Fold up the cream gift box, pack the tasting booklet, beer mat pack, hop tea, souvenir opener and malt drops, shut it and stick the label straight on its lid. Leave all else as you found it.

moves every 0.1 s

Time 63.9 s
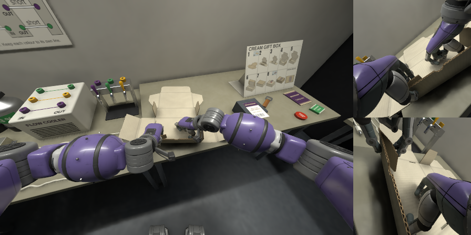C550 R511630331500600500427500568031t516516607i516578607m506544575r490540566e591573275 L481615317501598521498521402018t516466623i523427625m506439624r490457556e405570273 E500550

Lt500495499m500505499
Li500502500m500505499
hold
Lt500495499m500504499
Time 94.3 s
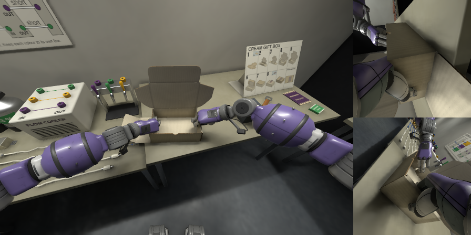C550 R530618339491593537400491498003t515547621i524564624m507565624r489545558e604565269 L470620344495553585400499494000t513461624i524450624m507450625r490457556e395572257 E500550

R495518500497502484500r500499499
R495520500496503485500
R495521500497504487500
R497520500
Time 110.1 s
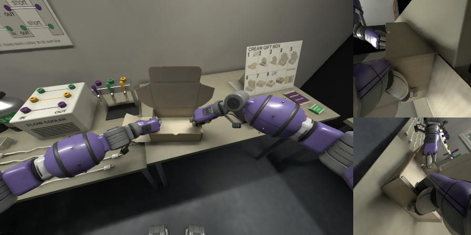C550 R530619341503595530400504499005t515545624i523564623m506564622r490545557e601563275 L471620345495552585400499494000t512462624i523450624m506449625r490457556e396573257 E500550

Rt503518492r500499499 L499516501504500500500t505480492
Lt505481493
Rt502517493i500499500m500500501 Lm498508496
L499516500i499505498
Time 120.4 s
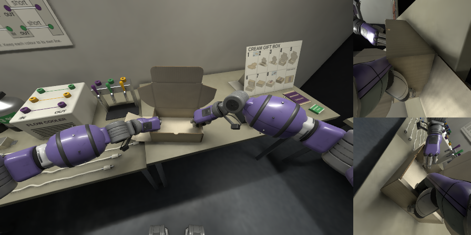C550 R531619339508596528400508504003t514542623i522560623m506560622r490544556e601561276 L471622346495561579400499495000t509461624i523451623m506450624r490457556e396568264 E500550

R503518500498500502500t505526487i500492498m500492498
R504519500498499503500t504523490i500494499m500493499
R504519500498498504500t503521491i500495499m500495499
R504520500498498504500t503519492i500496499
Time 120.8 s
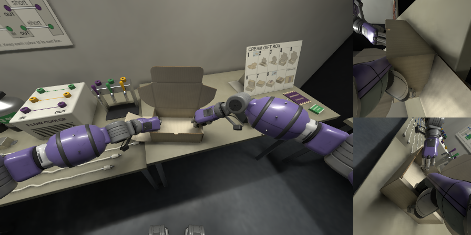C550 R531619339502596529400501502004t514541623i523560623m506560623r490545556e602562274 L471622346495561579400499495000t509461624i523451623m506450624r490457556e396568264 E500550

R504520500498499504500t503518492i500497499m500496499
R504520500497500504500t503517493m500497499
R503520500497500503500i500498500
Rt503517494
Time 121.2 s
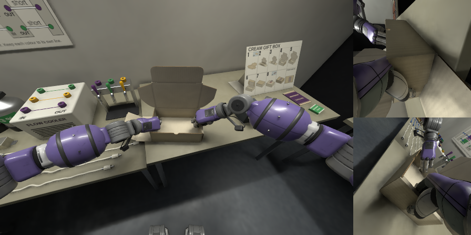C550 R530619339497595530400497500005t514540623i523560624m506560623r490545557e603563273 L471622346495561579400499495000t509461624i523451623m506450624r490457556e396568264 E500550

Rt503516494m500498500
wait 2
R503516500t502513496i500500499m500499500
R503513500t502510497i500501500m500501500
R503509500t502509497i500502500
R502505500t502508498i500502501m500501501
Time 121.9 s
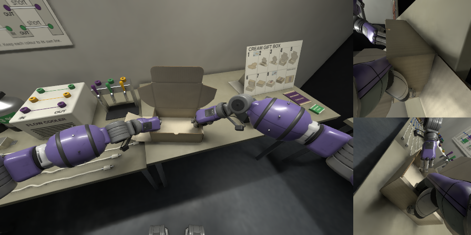C550 R531619338497596529400497500007t514540624i523562624m506562623r490545557e603563272 L471622346495561579400499495000t509461624i523451623m506450624r490457556e396568263 E500550

R501502500t501506498
R501500500t501505499
R500500500t501504499i500498500m500498499r500499500
R499501501r500499501
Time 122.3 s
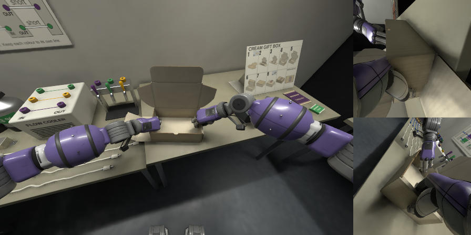C550 R531618338497596528400497501007t514541624i523563625m506563625r490543556e603562272 L471622346495561579400499495000t509462624i523451623m506450624r490457556e396568263 E500550

hold
Rt501502500i500499500r500499502
Rt501501500m500499500r500499502 L496516501t508468485i497512495m499515492
Rr500499502 L496513500501500500500t503488496i499504498m500505497
Rt501503499m500498499r500499502 L496510499503500500500t500501500i501500500m500499500
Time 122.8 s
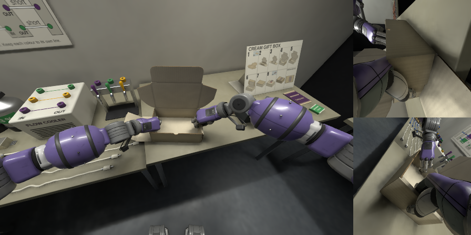C550 R531618338497596527400496501008t515541624i523563625m506563625r490542559e603562272 L471622345495561579400499494000t509463624i522451624m506449625r490457556e396568262 E500550

Rm500498499 L496507499504500500500t500501500i501499500
L497505499505501501500t500501500i500498500m500498500
L497504498t501501500i500497500m500498500
L498505498504501500500t502503500i500494500m500493500r500501501
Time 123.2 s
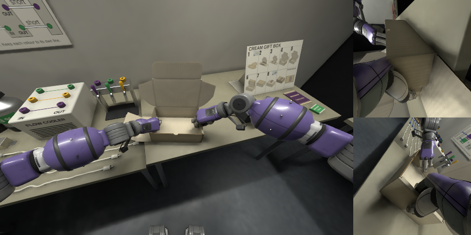C550 R531618337497596527400496501007t515541624i523563625m506563625r490541559e603562271 L471621345494559581400498494004t509466624i523448624m506446625r490457556e395569260 E500550

Lt504503500i501494501r500501505
Rr500500501 Lt506502500i501494502m500495501r500502506
Lt506501500r500502506
Lt505500500r500501505
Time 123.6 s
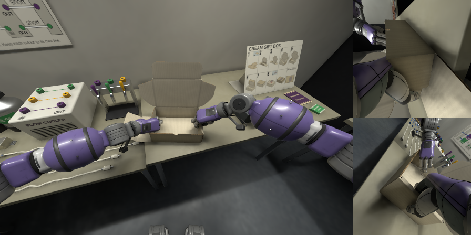C550 R531618338497596527400496501007t515541624i523563625m506563625r490541560e603562271 L471621345494559581400498494014t515469624i524441626m506440626r490460563e395570260 E500550

Rt500504499i500498499m500497499 Lt504499500i500499500
R500504500t501508497i499495498m500495498r500501500 Lt502498500
R500506500t501510497m500494498r500501498
R500508500t501511496i499495499r500501498
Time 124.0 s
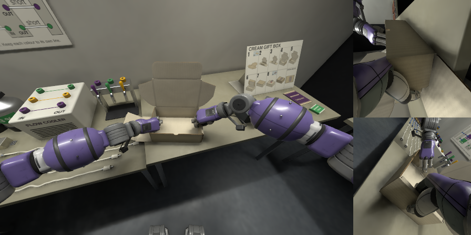C550 R531618338496596528400496501005t515541624i523562624m507561624r490543558e603562271 L471621345494558581400498494013t517468624i524440625m506440626r490460566e395570260 E500550

R500510500t501513496i500495499m499494498r500501498 Lt500498500
R501512500t501515494i500495498m499494497r500500498 Lt499498500m500499500
R501514500
Rt502517493i499496499m500495498
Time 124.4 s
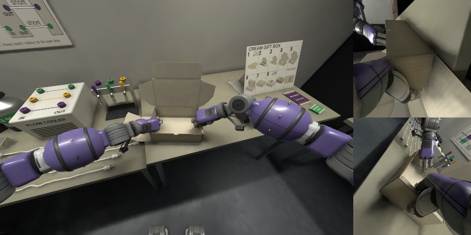C550 R531619338496596529400496501005t515541624i523560624m506560623r490544556e603563272 L471622345494558581400498494013t516467625i524440625m506440626r490460566e396570261 E500550

Lt499499500
Lt499499499
hold
Li500503500m500503500
Lt500501500i500505500m500506500
Li500506500
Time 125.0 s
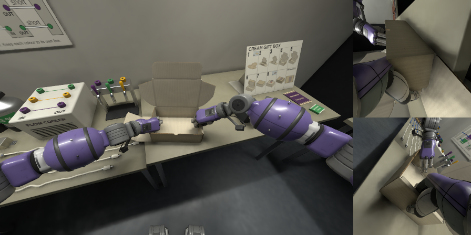C550 R531619338497596529400496501005t515541624i523560624m506560623r490544556e603563272 L471622345494559581400498494010t515468624i524443626m506442626r490460566e396570261 E500550

Li500506500m500506500
Lt500499500i500502499m500501499
Lt501489497i498504498m500504497r500500499
Lt503475491i497509495m499510494r500500497
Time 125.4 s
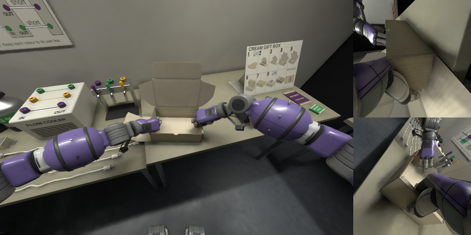C550 R531619338497596529400496501005t515541624i523560624m506560624r490544556e603563272 L471622345494559581400498494004t515466624i523448625m506447624r490460565e395570261 E500550

Lt505464482i496516492m499516491
Lt505465481i496516491m499516490r500500497
Li496517491m499517489r500500497
Lt505466481
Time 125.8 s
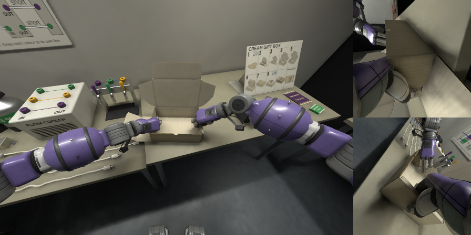C550 R531619338497596529400496501005t515541624i523560624m506560624r490544556e603563272 L471622345494559581400498494000t515462623i524450624m506449623r490460561e396570261 E500550

Lr500499497
L498506500m498517490
hold
Lr500499498
L498507500502501500500
L498509501501501500500
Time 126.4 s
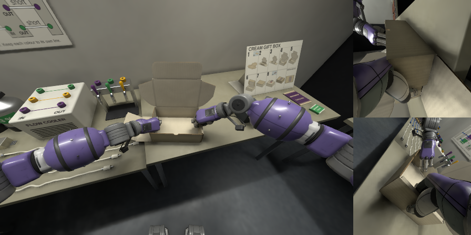C550 R531619338497596529400496501005t515541624i523560624m506560624r490544556e603563272 L471622345494559581400498494000t515462623i524450624m506449624r490458557e396569261 E500550

L497511501500501500500r500499499
L497512501500500500500
L497513501500500500500t505465480i495516492r500499499
hold
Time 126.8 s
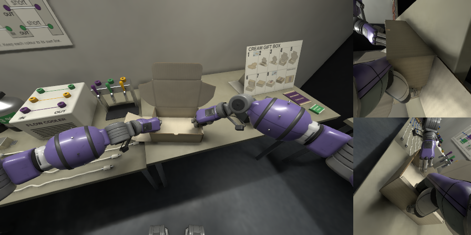C550 R531619338497596529400496501005t515541624i523560624m506560624r490544557e603563272 L471622345494561579400498494000t515462623i524450624m506450623r490457556e396569262 E500550

L496512502
L496512502501500500500
hold
hold
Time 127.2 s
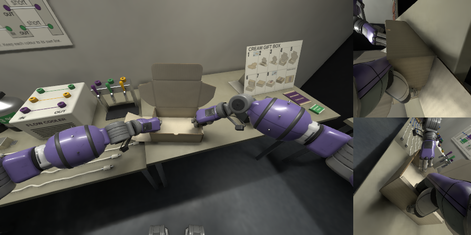C550 R531619338497596529400496501005t515541624i523560624m506560624r490544557e603563272 L471622345494562578400498494000t515462623i523450624m506450623r490457556e396568263 E500550

L496512502
L496513502501501500500
R501515499498500499500 L496514502500501500500
R501516500498501498500
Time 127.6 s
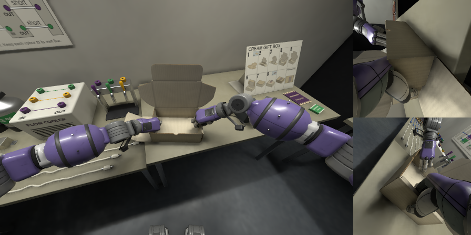C550 R531619339497596529400497501004t515541624i523560624m506560624r490544556e603563273 L471623345495563577400498495000t515462623i523450624m506450623r490457556e395567264 E500550

R500518500498501498500 L496513503501500500500
R500519499498501498500
R500520499498501497500
R500521499
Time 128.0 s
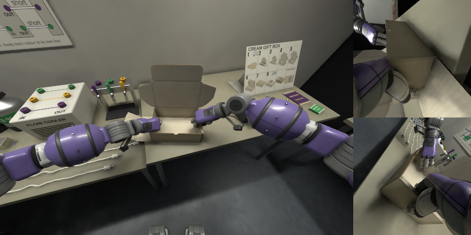C550 R530619339501596529400500502005t515540624i523560624m507560623r490544555e602563273 L471623345495564577400498495000t515462623i523450624m506450623r490457556e396567264 E500550

hold
hold
R501520499497500499500 Lt498496502i501492501m501491501r500502506
Lt500486499m501491500
Lt501484497i503482504m502487503r500502506
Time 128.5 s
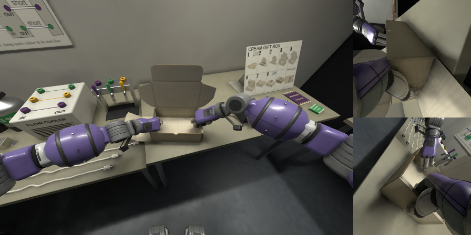C550 R530619339501596529400501502005t515540624i523560624m506560623r490544555e602563274 L471623345495564576400498494000t514459624i524444625m507444623r490459560e396567264 E500550

Lt501487498i502482504m503483506r500503504
Lt500495499i501482502m504483505r500503504
Lt499502500i503482501m503482504r500503504
Lt498509499i504482499m502485501r500503504
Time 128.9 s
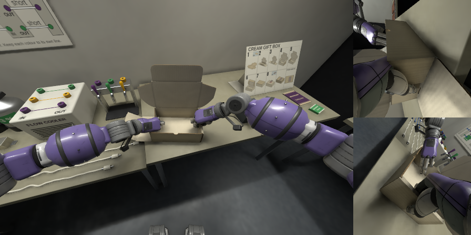C550 R530619339501596529400501502005t515540624i523560624m506560623r490544555e602563274 L471623345494564576400498494019t514455624i527421629m511422630r490462565e396567264 E500550

Lt499507497i505482497m501486499r500503504
Lt499508497i506485497m500488498r500502505
hold
Lt500498502i503488496m501487497r501502505
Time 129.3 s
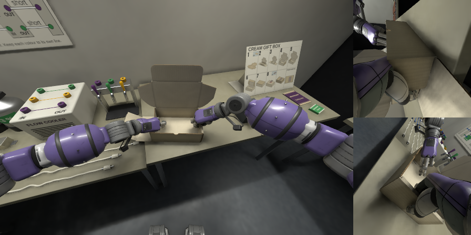C550 R530619339501596529400501502005t515540624i523560624m506560623r490544555e602563274 L471623345495564577400499495044t513464621i531405627m511406628r490465567e396567264 E500550

Lt501492503i504486495r501501506
Lt501494503i503486495r501500507
Lt503489500i501493498r500499509
Lt504488498i499501501r499498509
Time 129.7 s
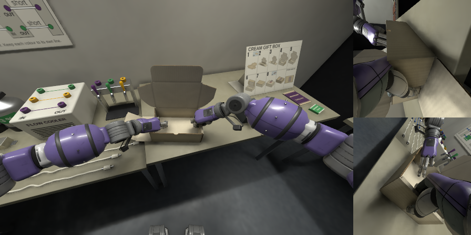C550 R530619339501596529400501502005t515540624i523560624m506560623r490544555e602563274 L472623345495564577400499495050t513459625i534391623m512396626r491467571e396567264 E500550

Lt504489496i499505502r499498510
Lt500510501i499505502r499498509
hold
Lt500507501r500503502
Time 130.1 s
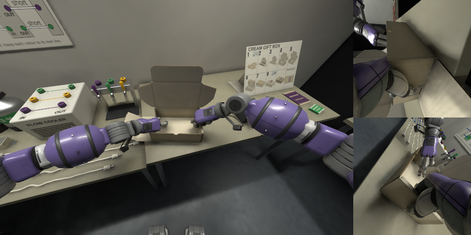C550 R530619339501596529400501502005t515540624i523560624m506560623r490544555e602563274 L472623345495563578400499495050t514461625i533397625m513396626r490467577e396568264 E500550

Lt500505499r501505500
Lt500506499r502506499
Lt500505499r502503502
Lt501496498r501499507
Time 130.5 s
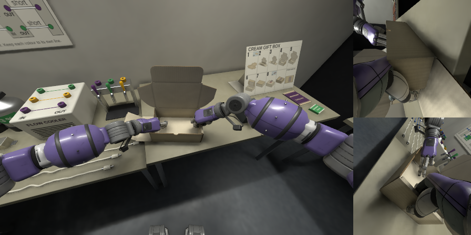C550 R530619339501596529400501502005t515540624i523560624m506560623r490544555e602563274 L471623345495564577400499495056t514467624i533397625m513396626r492474573e395567264 E500550

Lt503485495r499495510
Lt505476492r498495509
Lt505473490r497494507
Lt505477490r498493505
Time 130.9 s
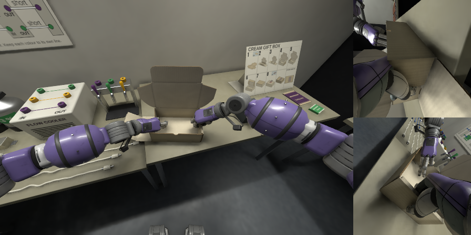C550 R530619339501596529400501502005t515540624i523560624m506560623r490544555e602563274 L472623345495563578400499495039t517451620i533397625m513396626r491471578e395568264 E500550

Lt504484493r498493505
Lt501497499r500496502
Lt498512505r501502499
hold
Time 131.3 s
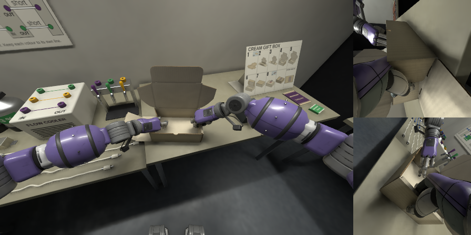C550 R530619339501596529400501502005t515540624i523560624m506560623r490544555e602563274 L472623345495563578400499494034t518445618i533397625m513396626r490465580e396568264 E500550

Lt497516506r501505497
Lt496518505r501506496
Lt496518504r501507497
hold
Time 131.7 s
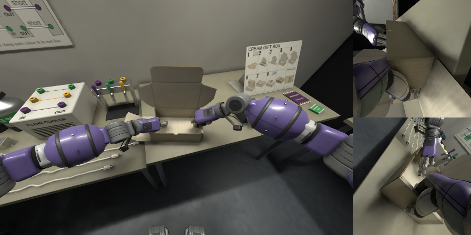C550 R530619339501596529400501502005t515540624i523560624m506560623r490544555e602563274 L471623345495563577400499495056t514467625i533397625m513396626r492473574e396567264 E500550

Lt500498499r499500504
Lt503485496r498494508
Rt502520492i500496498 L497511503t504477493r498494505
R501517499t504531485i499490496m499490496 L496495503t505473490r499493503
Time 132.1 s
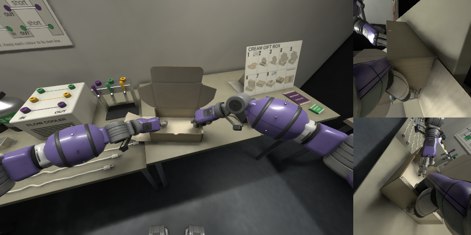C550 R530619339501596529400501502005t515540624i523560624m506560623r490544555e602563274 L471623345495563577400499495047t515458622i533397625m513396626r490471577e395567264 E500550

R501514499t506540477i498485494m499485493 L496472504t505476489r500493503
R501513499t506540476 L499451504t504485492r501496502
L500447501501500500500t501502500r501501500
R501513499 L492463502496496499500t497517509i498499500m498500500r500504499
